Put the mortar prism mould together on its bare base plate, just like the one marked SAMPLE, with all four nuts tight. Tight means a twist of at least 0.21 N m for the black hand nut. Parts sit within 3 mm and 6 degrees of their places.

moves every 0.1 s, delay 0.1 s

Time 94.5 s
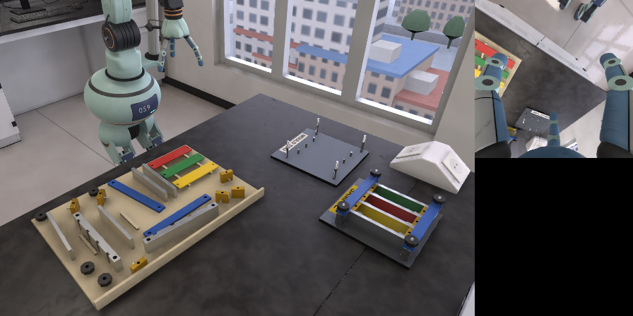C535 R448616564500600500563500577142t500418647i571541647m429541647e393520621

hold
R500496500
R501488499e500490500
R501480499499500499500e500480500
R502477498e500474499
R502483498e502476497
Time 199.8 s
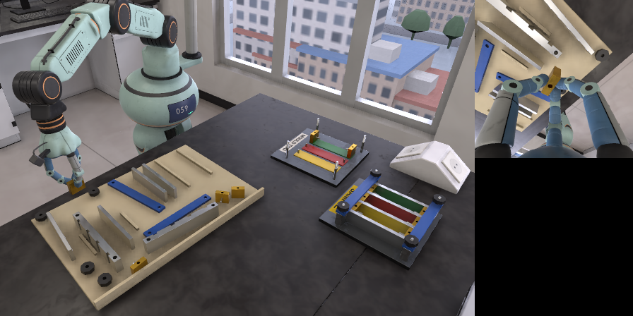C535 R395646435508599493423510563009t500482647i507507645m493507645e410566522

R501500499500502500500
R500500500
hold
hold
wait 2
B500502500
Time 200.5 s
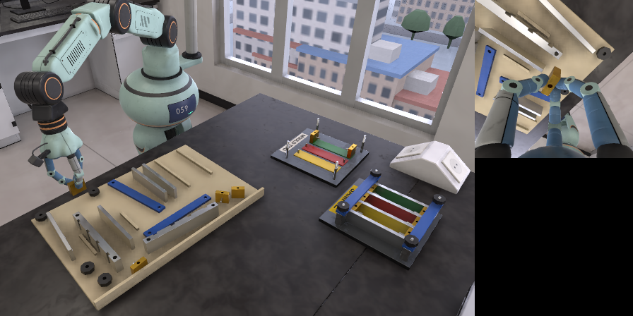C535 R395647435508599493426511566009t500482647i507507645m493507644e410566522

B500505500
B500507500
B500509500
B500511500
B500512500
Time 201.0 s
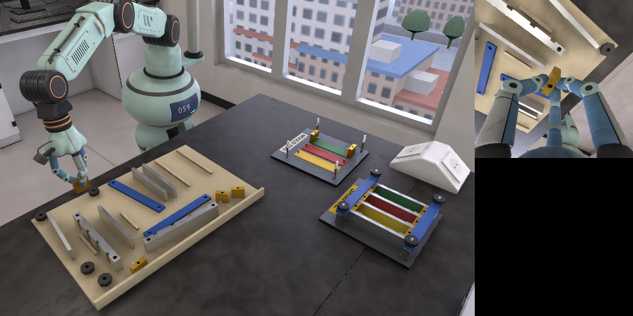C535 R398647437508599493426511566009t500482647i507507645m493507644e412566524

B500514500
B500517500
B500519500
B500521500
B500523500
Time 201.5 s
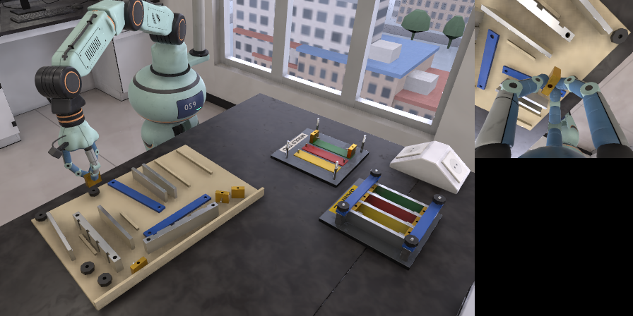C535 R404647444508599493426511566009t500482647i507507645m493507644e418566530

B500525500
B500526499
B500528499
B500529500
B500531500
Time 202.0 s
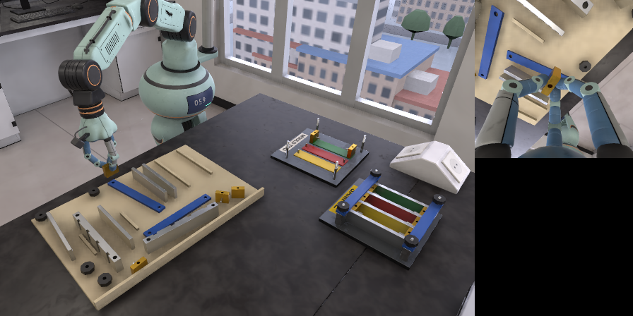C535 R413647455508599493426511566009t500482647i507507645m493507644e427566540

B500532500
B499533500
B499535500
B500536500
Ri495492496m503492497 B500537500
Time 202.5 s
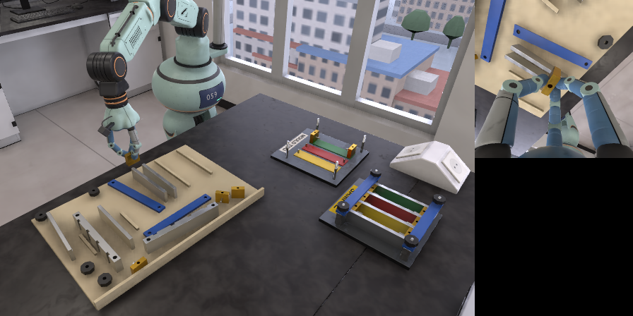C535 R425647468508599493426511566009t500482647i507507645m493507644e439566554

B500538500
B500538500
Ri494494496m506495496 B500538499
B500539499
B500540500
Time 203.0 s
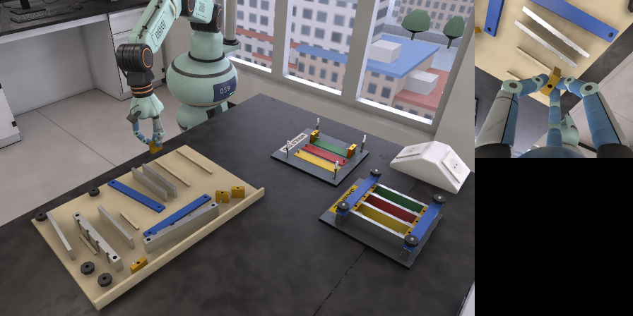C535 R439647484508599493426511566009t500482647i507507645m492507645e453566569

B500540500
B500540500
B500540500
B500540500
B500540500
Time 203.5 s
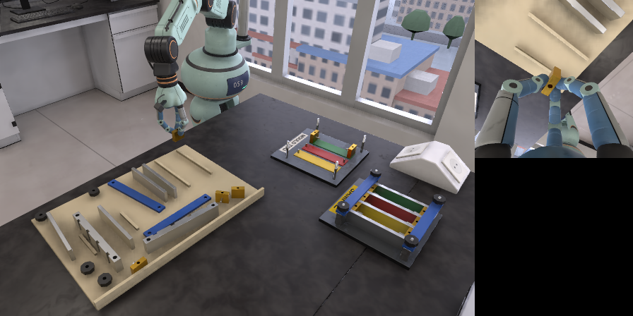C535 R454647500508599493426511566009t500482647i507507645m493507645e468566585

B500540500
B500539499
B499538499
B499538500
B500537500
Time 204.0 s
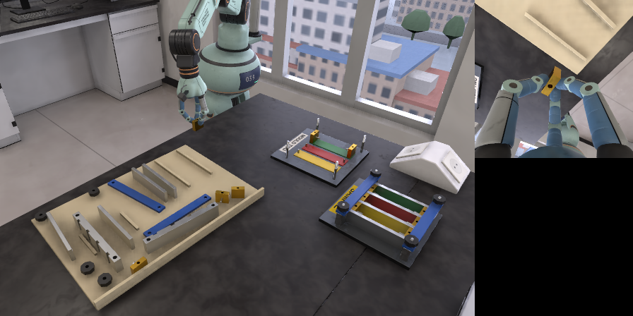C535 R468647516508599493426511567009t500482647i507507645m493507645e482566601

B500536500
B500535500
B500534500
B500533500
B500531500
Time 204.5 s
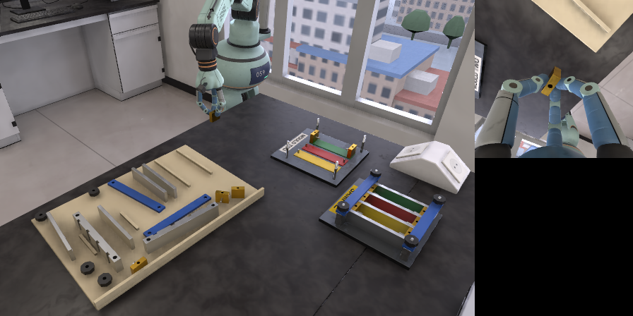C535 R481647530508599493426511567009t500482647i507507645m493507645e495566616

B500530500
B500528499
Rm505493496 B500527499
B500525500
B500523500
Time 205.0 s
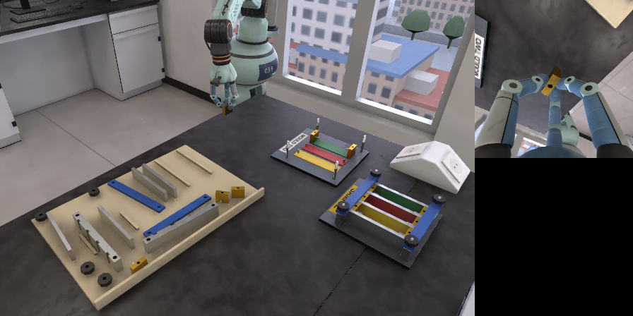C535 R492647542508599493426511567009t500482647i507507645m492507645e506566628

B500521500
B500519500
B500518500
B500516500
B500513500
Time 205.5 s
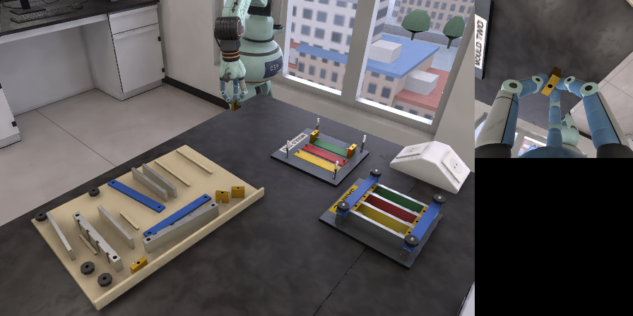C535 R499647550508599493426511567009t500482647i507507645m492507645e514566636

B500511500
B500509500
B500507500
B500505500
hold
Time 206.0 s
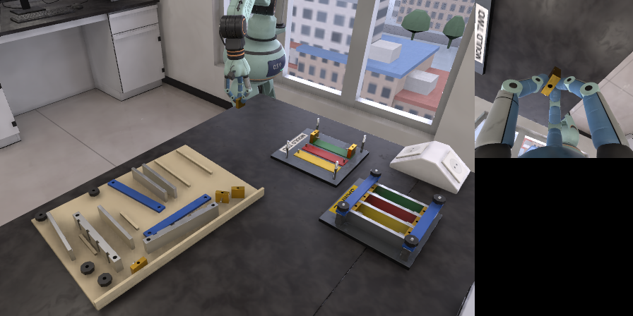C535 R503647554508599493426511567009t500482647i507507645m492507645e518566640

B501501500
B508500500
B517500500
B527500500
B537501501
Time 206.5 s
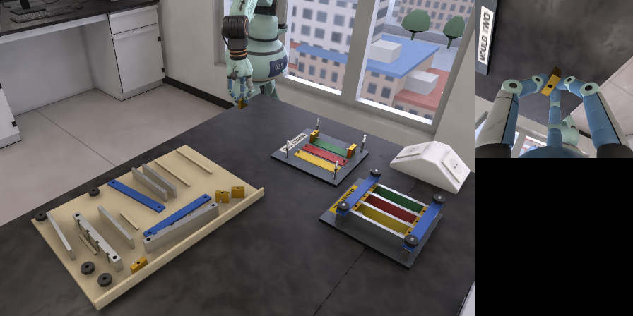C535 R506646551508599493426511567009t500482647i507507645m492507645e521566638

B545501501
B552500500
B557500500
B561500501
B565501501
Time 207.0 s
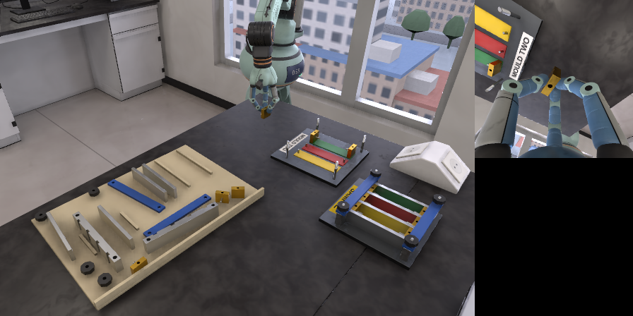C535 R527647532508599493426511567009t500482647i507507645m492507645e540566621

B568501501
B567500501
B567500501
B564500500
B560501500
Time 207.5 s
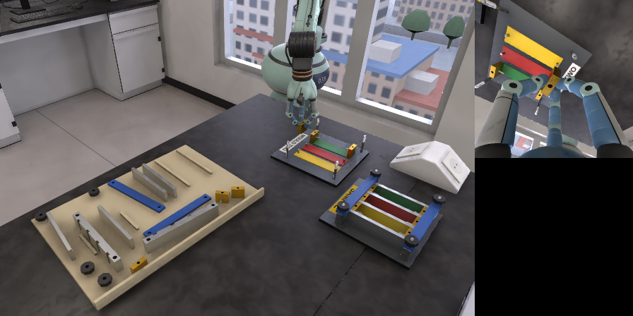C535 R555647507508599493426511566009t500482647i507507645m492507645e567566596

B556501501
B550500501
B543500501
B535500500
B526500500
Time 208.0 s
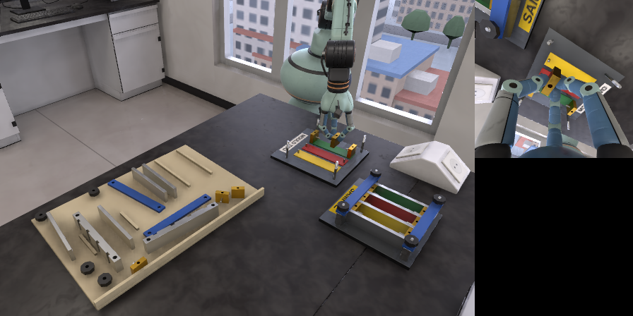C535 R577647488508599493426510566009t500482647i507507645m492507645e589566577

B516500500
B507500500
hold
hold
hold
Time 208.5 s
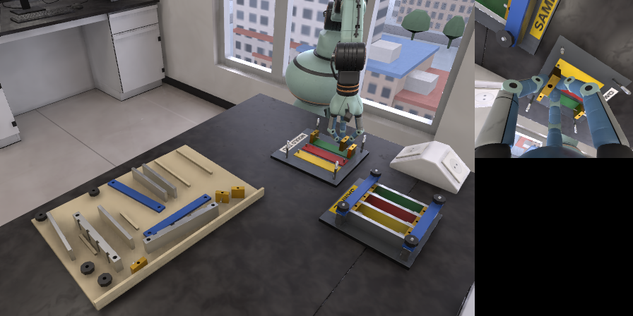C535 R580647485508599493426511566009t500482647i507507645m492507645e595566571

hold
hold
hold
hold
R498501505
R496504508
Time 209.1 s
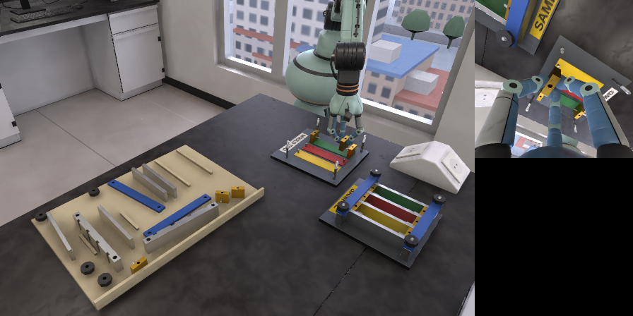C535 R581647485508599493426511566009t500482647i507507645m492507645e595566571

R497513507
R498524504i495493496
R499530501
R500529500
R500523500
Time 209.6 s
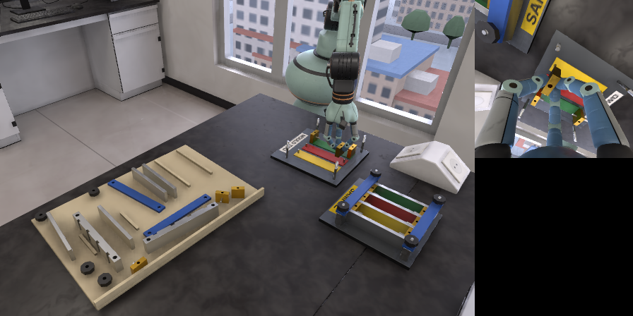C535 R579656487508599493426511566009t500482647i507507645m493507645e594566571

R500516500
R500508500
hold
hold
R500501500
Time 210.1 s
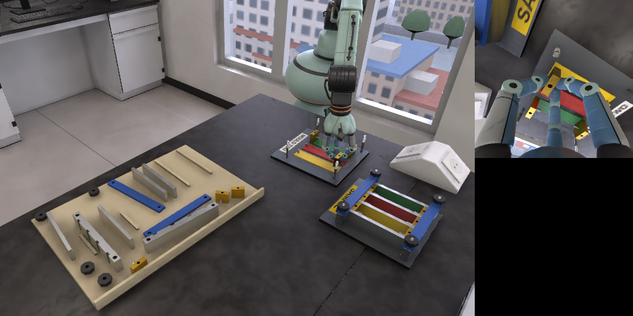C535 R579664487508599493426511566009t500482647i507507645m493507645e594570570

R499503500500499499500
R499503500
R500502500
R500502500
R500502500
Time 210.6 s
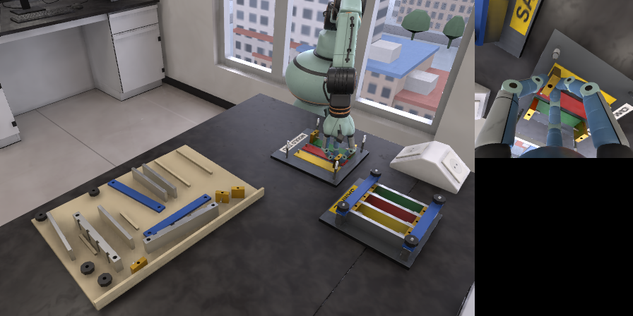C535 R579665487509599493425511565009t500482647i507507645m493507645e594571569

R500503500
R500503501
R500502501
R500500500
hold
hold
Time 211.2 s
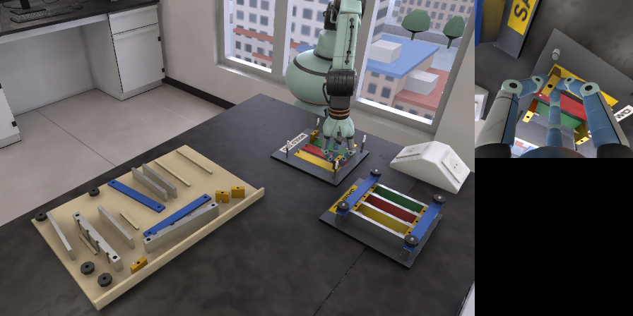C535 R579667487509599493425511565009t500482647i507507645m493507645e594572569

R500502500
R500504500
R500504500
R500503500
R500502500
hold
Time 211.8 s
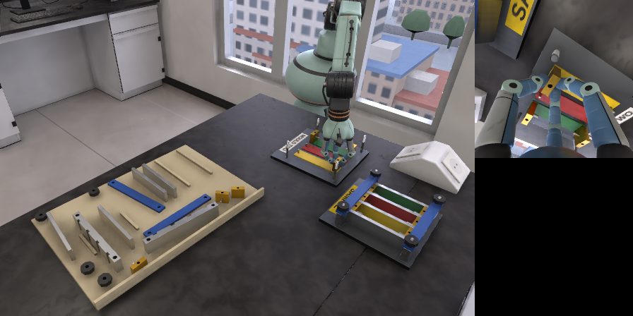C535 R579669487509599493425511565009t500482647i507507645m493507645e594573569

hold
Rt500505498i497496498m502496498
Rt500501500i499500500m501500500
Rt500498500i502501500m498501500
Rt500496500i504502500m496502500
Rt500493499i510504500m491504500
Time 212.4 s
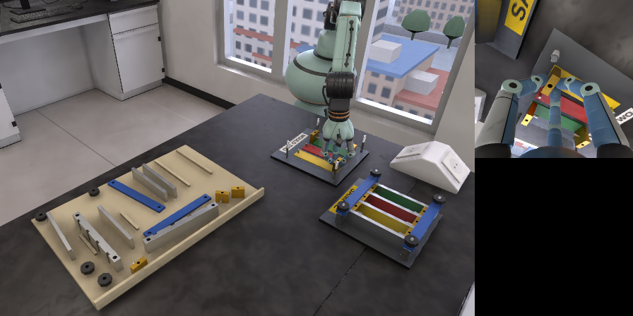C535 R579669487509599493425511565012t500481648i507508645m492508645e594573569

Ri511504501m490504501
Rt500499500
Rt500502500m495501502
Ri502500501
hold
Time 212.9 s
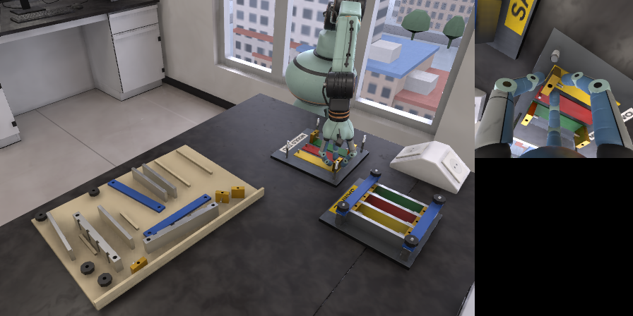C535 R579669487509599493425511565030t500476647i519512646m482512646e594573569

hold
R500492500
R500483500
R500474500
R500469500
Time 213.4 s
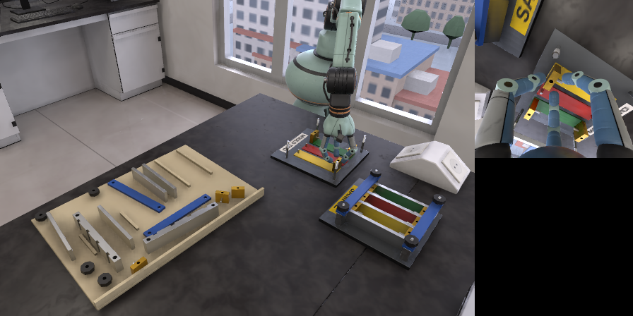C535 R579664487509599493425511565030t500477647i520512646m480512647e594571570

R500472500
R500479500
R500489500
hold
hold
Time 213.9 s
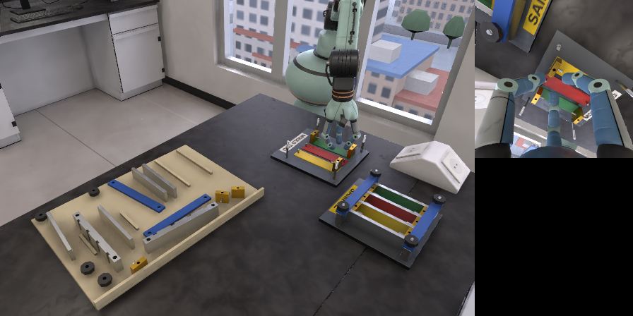C535 R579653487509599493425511566030t500477647i520512646m480512647e594565572

hold
B498500500
B491500500
B482500500
B472500500
B462500501
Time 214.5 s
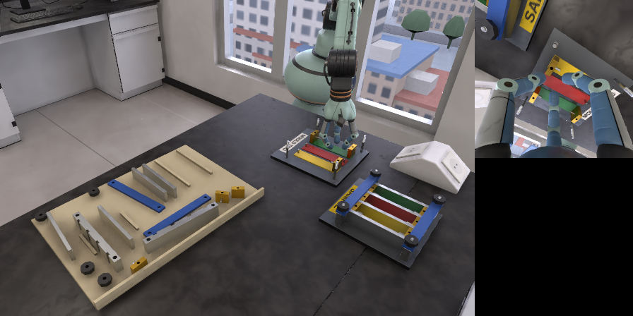C535 R577653489509599493425511565030t500477647i520512646m480512647e592565574

B454500501
B449500501
B443500500
B439500501
B434500501
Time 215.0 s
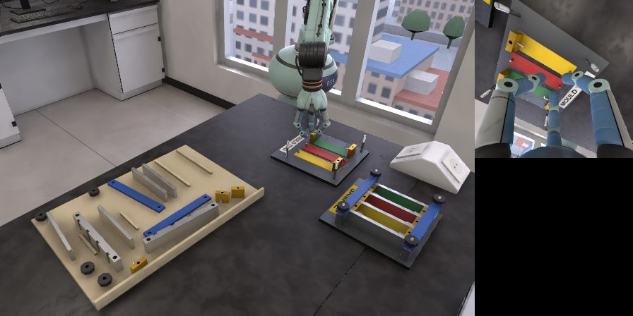C535 R558653507509599493425511565030t500477647i520512646m480512647e573565591

B432500501
B431500501
B432500501
B435500501
B440500500
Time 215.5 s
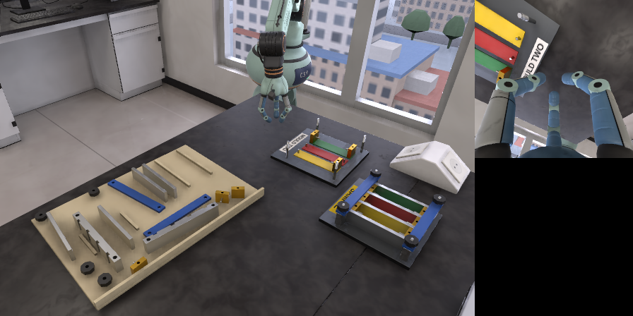C535 R531653532509599493425511565030t500477647i520512646m480512647e546565616

B444500500
B449500501
B456500501
B464500500
B473500500
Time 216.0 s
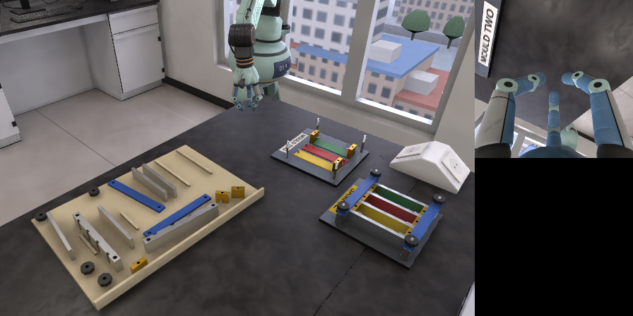C535 R509653552509599493425512565030t500477647i520512646m480512647e524565636

B482500500
R501501499500500501500 B491500500
hold
B501498500
B501496501
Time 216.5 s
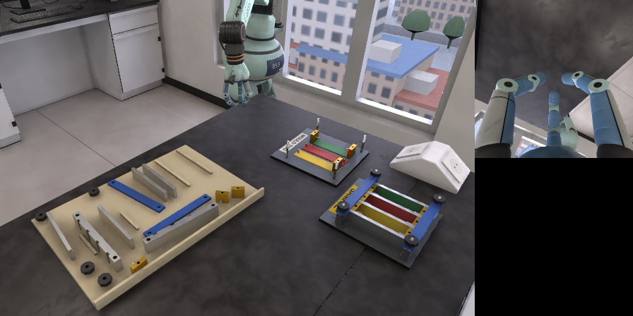C535 R502653558509599493425511565030t500477647i520512646m480512647e517565642

B500495501
B499493500
B499491499
B500490500
B500488500
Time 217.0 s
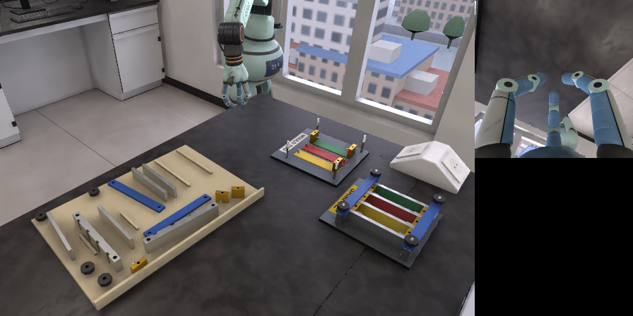C535 R501653555508599493425511565030t500477647i520512646m480512647e515565640

B501486500
B501485500
B500484500
B500482500
B501480500
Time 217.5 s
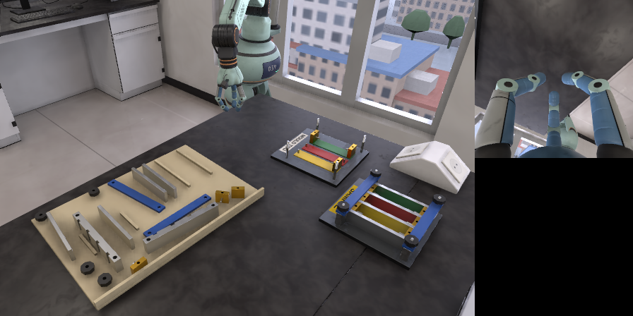C535 R496653549508599493425511565030t500477647i520512646m480512647e510565634

B501478500
B501477500
B501477500
B501475501
B501473501
